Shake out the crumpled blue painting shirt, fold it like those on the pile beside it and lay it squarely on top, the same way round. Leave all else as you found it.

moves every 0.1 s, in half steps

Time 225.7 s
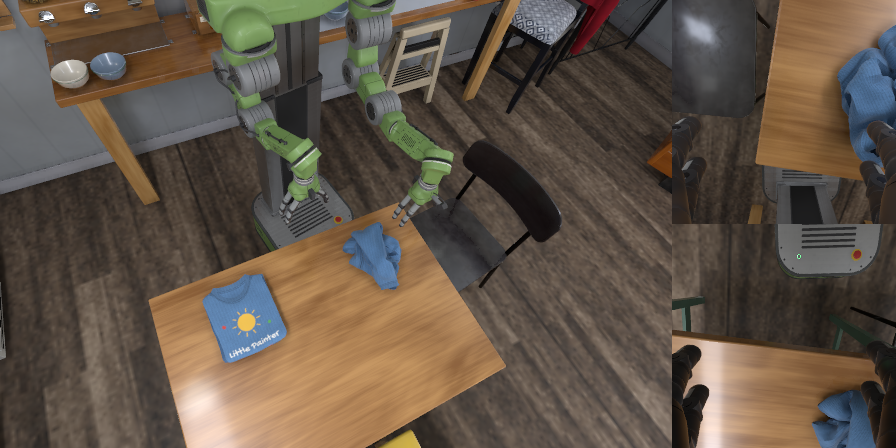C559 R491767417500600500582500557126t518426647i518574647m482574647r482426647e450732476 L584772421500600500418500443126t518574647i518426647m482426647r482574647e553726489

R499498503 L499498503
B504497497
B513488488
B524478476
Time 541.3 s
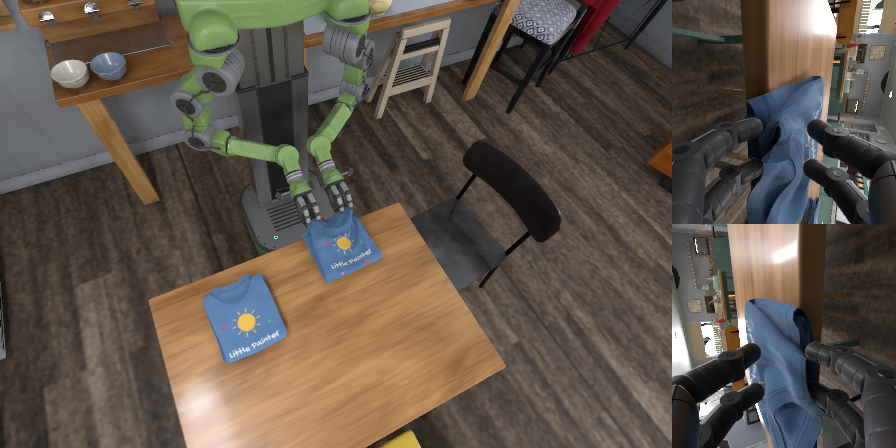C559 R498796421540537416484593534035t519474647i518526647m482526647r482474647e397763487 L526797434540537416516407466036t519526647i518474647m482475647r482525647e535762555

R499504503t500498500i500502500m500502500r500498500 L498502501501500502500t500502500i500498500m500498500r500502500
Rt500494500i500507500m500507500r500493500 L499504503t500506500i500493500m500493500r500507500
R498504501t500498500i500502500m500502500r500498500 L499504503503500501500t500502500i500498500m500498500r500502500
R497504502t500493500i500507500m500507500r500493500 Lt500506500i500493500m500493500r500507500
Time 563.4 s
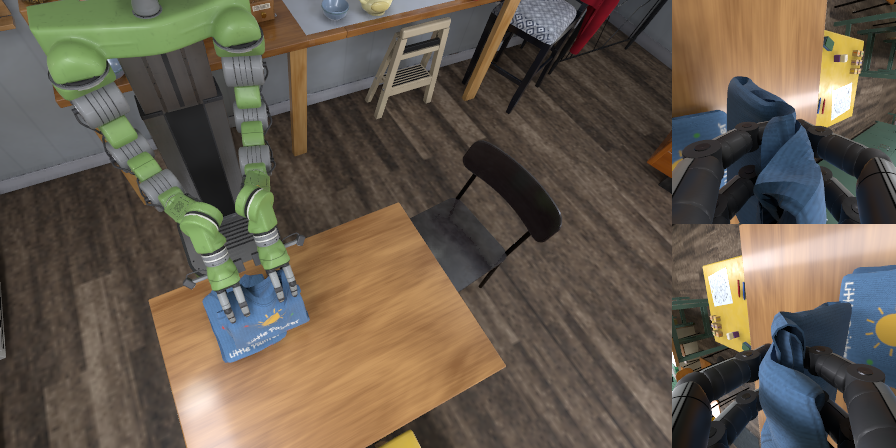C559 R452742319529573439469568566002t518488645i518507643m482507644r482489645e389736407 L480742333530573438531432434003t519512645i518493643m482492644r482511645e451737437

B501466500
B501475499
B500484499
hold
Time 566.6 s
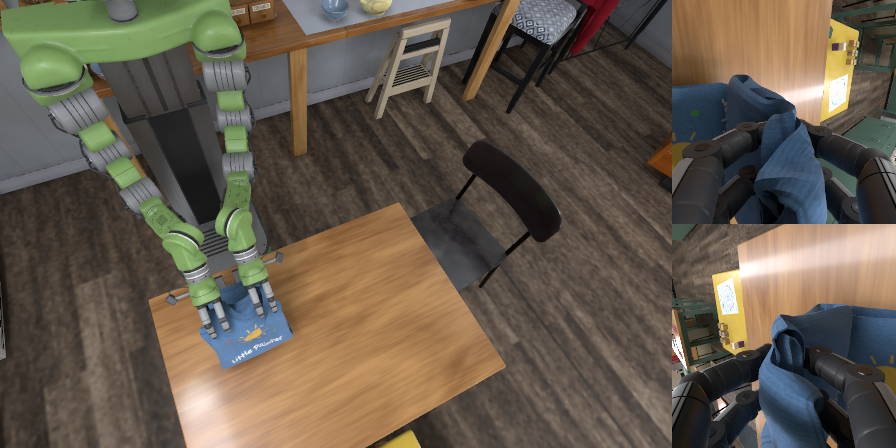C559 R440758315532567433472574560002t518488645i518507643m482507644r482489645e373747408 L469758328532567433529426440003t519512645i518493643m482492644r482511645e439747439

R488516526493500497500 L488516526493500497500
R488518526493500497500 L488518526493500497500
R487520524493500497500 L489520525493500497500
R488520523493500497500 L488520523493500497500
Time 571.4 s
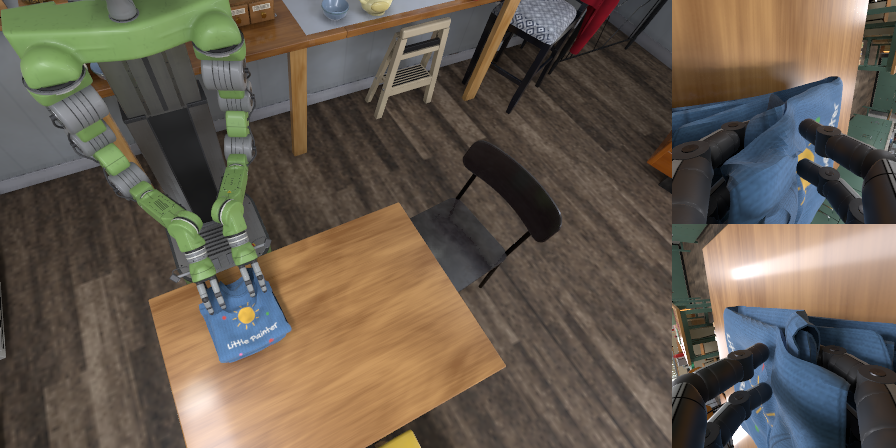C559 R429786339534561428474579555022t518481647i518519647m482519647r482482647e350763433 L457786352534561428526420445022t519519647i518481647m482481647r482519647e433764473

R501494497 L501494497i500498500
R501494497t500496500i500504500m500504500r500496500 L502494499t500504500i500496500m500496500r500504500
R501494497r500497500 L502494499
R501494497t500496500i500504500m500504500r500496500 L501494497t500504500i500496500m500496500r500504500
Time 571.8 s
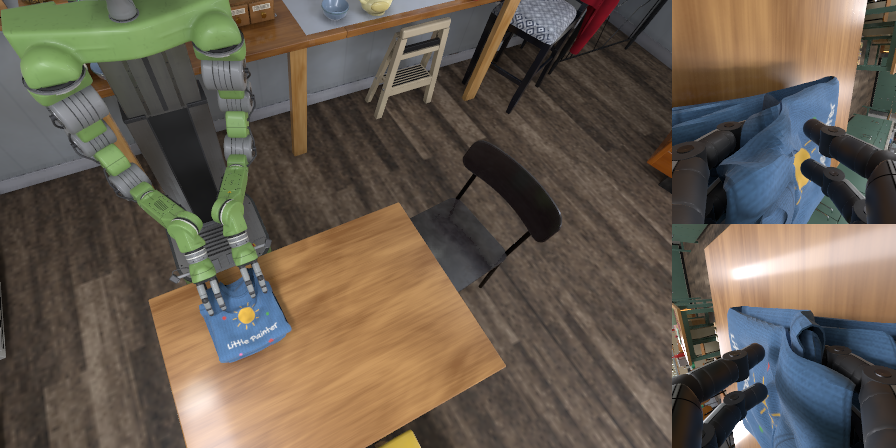C559 R429785338534561428474580555030t518477647i518523647m482523647r482477647e351763433 L458785352534561428526420445030t519523647i518477647m482477647r482523647e433763472

R501494497t500496500r500496500 L501494497t500503500i500497500
R502494499t500496500i500504500m500504500r500496500 L501494497t500504500i500496500m500496500r500504500
R502496499t500496500i500503500m500504500r500496500 L501494497t500504500i500496500r500504500
R500496500t500496500i500504500m500504500r500496500 L502496499t500504500i500496500m500496500r500504500
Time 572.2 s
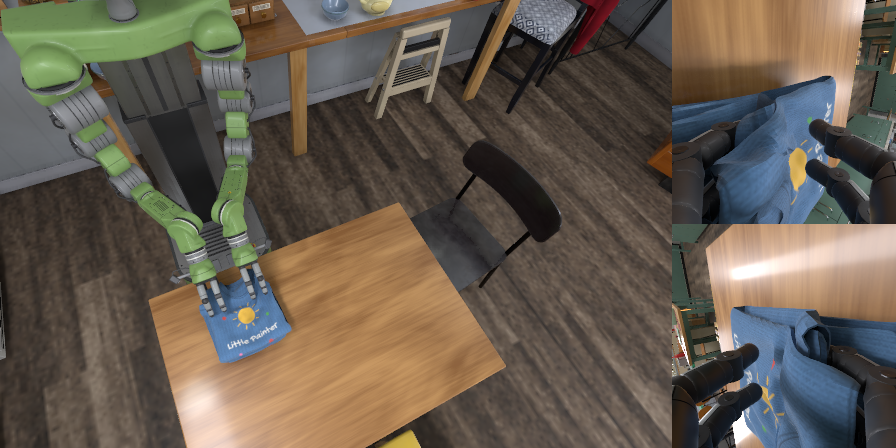C559 R430784337534561428474579555039t518472647i518527647m482527647r482473647e352763432 L458784351534561428526420445039t519528647i518473647m482473647r482527647e433763471

Rt500496500i500504500m500504500r500496500 Lt500504500i500496500m500496500r500504500
R500498500 L500498500
R500498500
R498498501 L501498502
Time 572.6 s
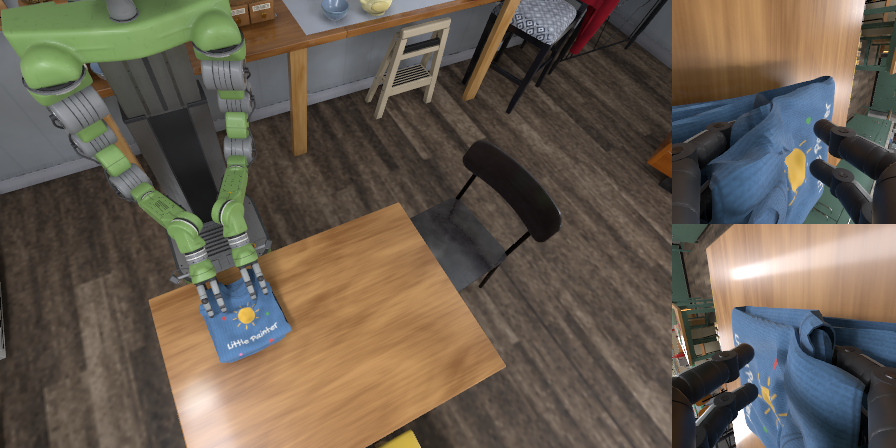C559 R430784337534561428474579555045t518469647i518531647m482531647r482470647e352763432 L458784350534561428526420445045t519531647i518469647m482469647r482530647e433763471

R496498500 L502498503
R493498500 L504498507
R488498500 L508498509
R486498499 L511498510
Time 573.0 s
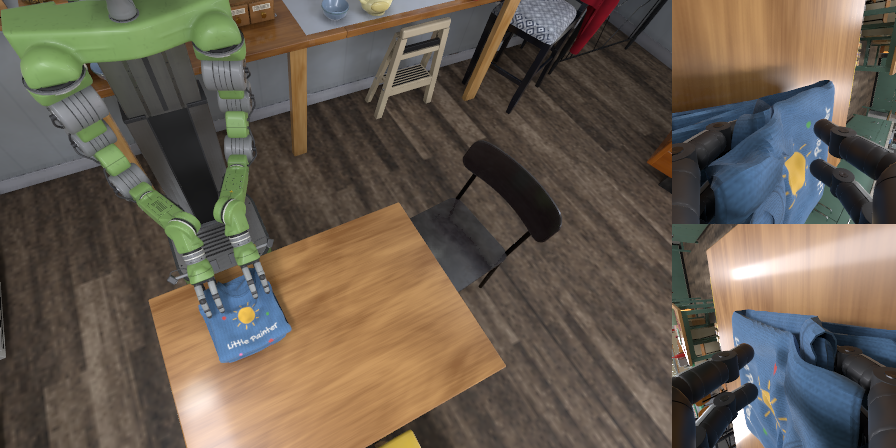C559 R428784336534561428474579555045t518469647i518531647m482531647r482469647e351763432 L460784352534561428526420445045t519531647i518469647m482469647r482530647e433763471

R482500497 L513498511
R481500495 L514500512
R479498496 L515500514
R480498498 L515498514
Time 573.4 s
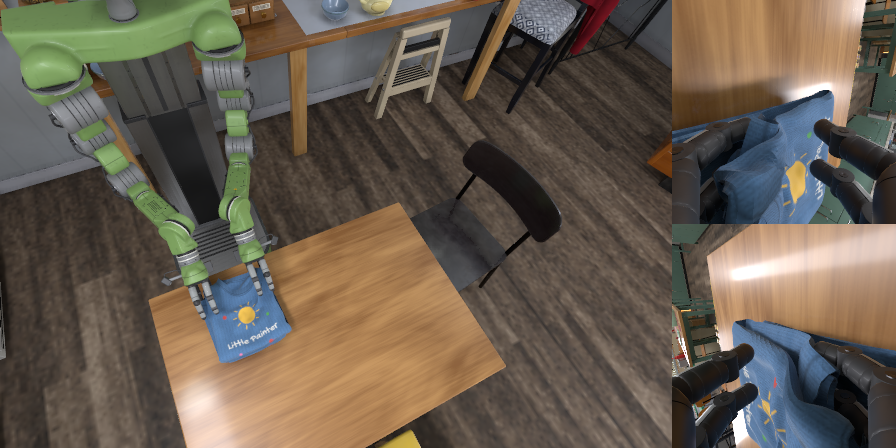C559 R424784335534561428474579555045t518469647i518531647m482531647r482469647e349763433 L463784354534561428526420445045t519531647i518469647m482469647r482530647e433763474

R480498498 L515498514
R482498497 L515500514
R484498496 L513500511
R487500498 L509498507
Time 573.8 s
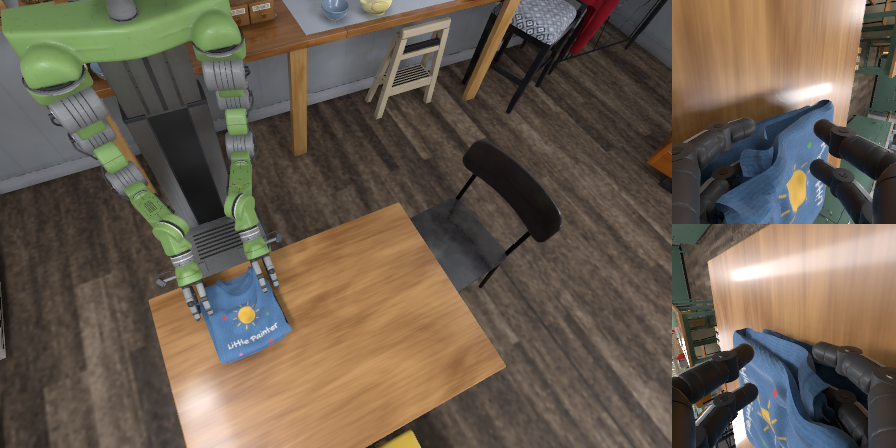C559 R420784334534561428474580555045t518469647i518531647m482531647r482469647e348763434 L466784356534561428526420445045t519531647i518469647m482469647r482530647e433763476

L503498505
hold
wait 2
R498498501
hold
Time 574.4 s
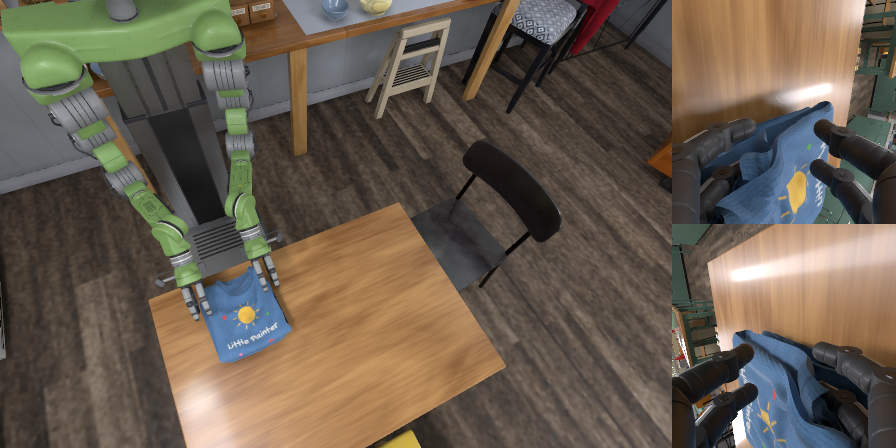C559 R420784334534561428474579555045t518469647i518531647m482531647r482469647e347763435 L466784357534561428526420445045t519531647i518469647m482469647r482530647e433763476

R496498500 L502498503
R492498498 L509498507
R486498497 L512498509
R482498497 L513500511
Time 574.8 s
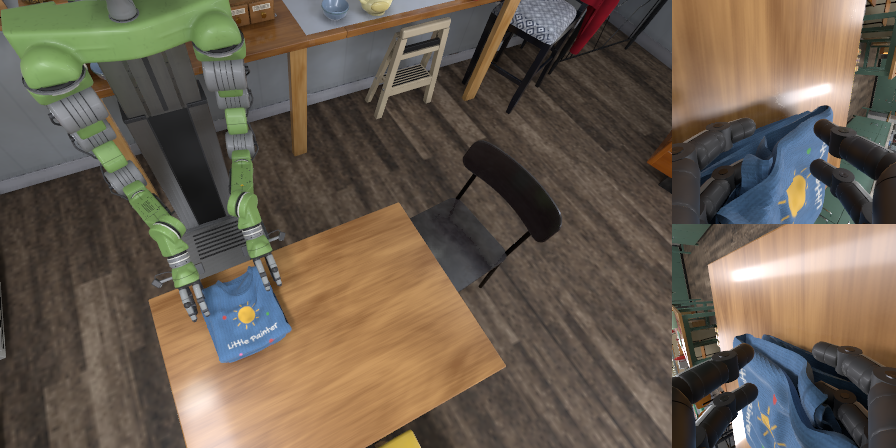C559 R418784334534561428474579555045t518469647i518531647m482531647r482469647e347763435 L468784358534561428526420445045t519531647i518469647m482469647r482530647e433763477

R479498496 L517500513
R479498496 L518498515
R477500497 L515498514
R477500497 L516498516
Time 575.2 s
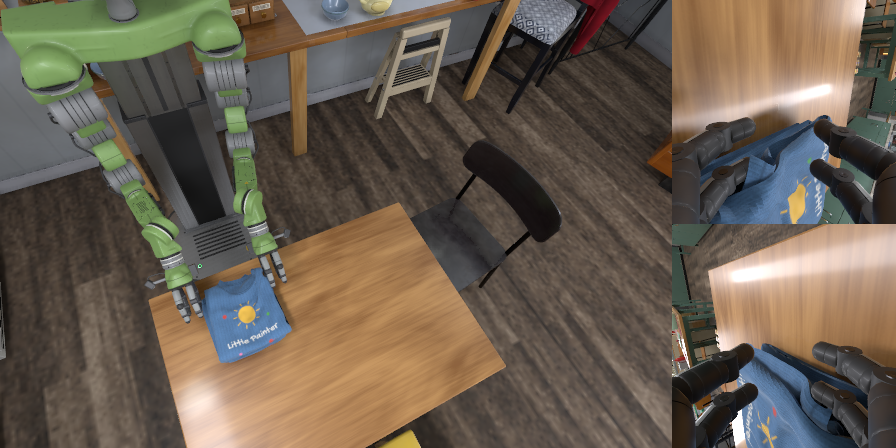C559 R413784333534561428474579555045t518469647i518531647m482531647r482469647e345763436 L472784361534561428526420445045t519531647i518469647m482469647r482530647e433763478

R477498497 L516498516
R477498497 L516498516
R478498499 L514498515
R481498500 L514498515
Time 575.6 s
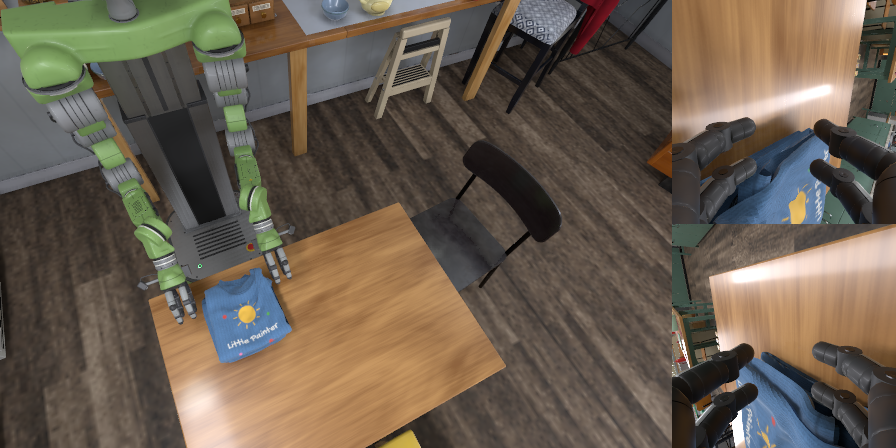C559 R408784332534561428474579555045t518469647i518531647m482531647r482469647e344763438 L475784364534561428526420445045t519531647i518469647m482469647r482530647e433763480

R482498501 L512498516
R480496502 L509496515
R481490504 L507490516
R481486507 L507486519
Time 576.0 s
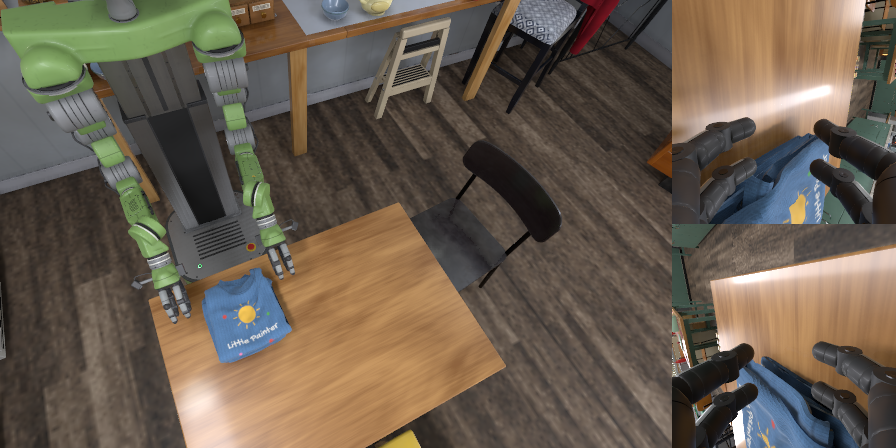C559 R405782332534561428474579555045t518469647i518531647m482531647r482469647e343763440 L477782367534561428526420445045t519531647i518469647m482469647r482530647e432763483

R482482509 L505482520
R482480509 L505480520
R483478510 L505478520
R483478510 L502478520
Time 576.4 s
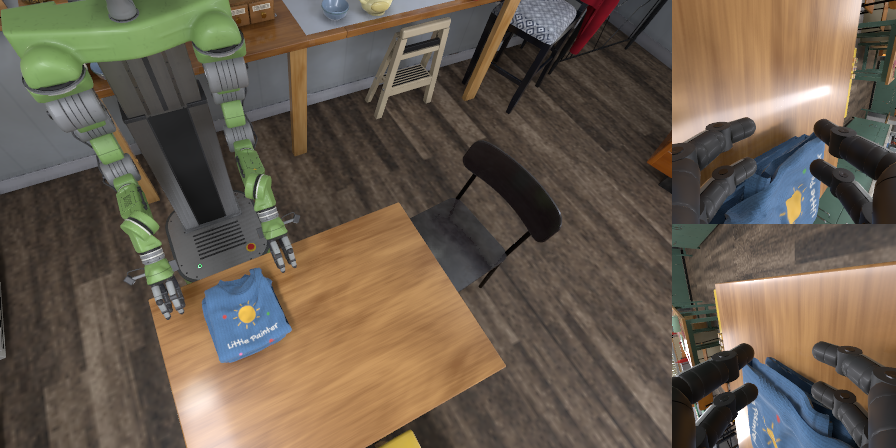C559 R401778334534561428474580555045t518469647i518531647m482531647r482469647e341762442 L478778371534560428526420446045t519531647i518469647m482469647r482530647e431762485

R485480509 L501478518
R486480508 L502482515
R491486508 L502486511
hold
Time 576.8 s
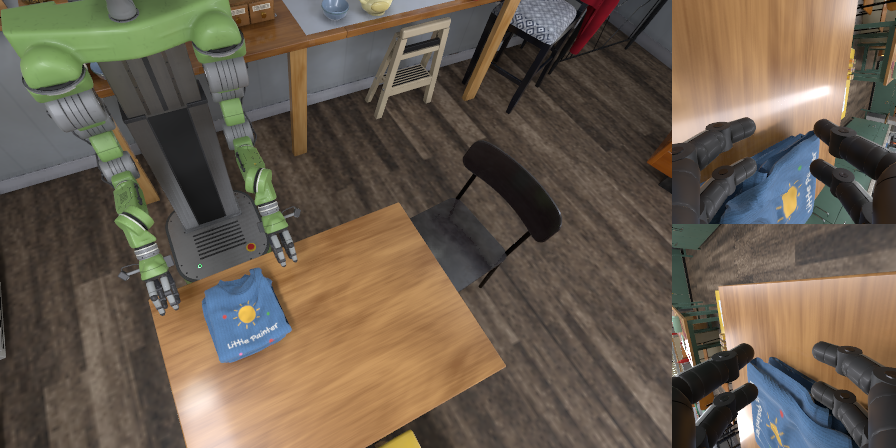C559 R398775335534561428474580555045t518469647i518531647m482531647r482469647e340761444 L479775374534561428526420445045t519531647i518469647m482469647r482530647e430761486

hold
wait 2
R498496504t500498500i500502500m500502500r500498500 L497496507t500502500i500498500m500498500r500502500
R496492509499500498500 L494492510499500498500
R494490513t500495500i500505500m500505500r500495500 L493490511497500499500t500505500i500495500m500495500r500506500
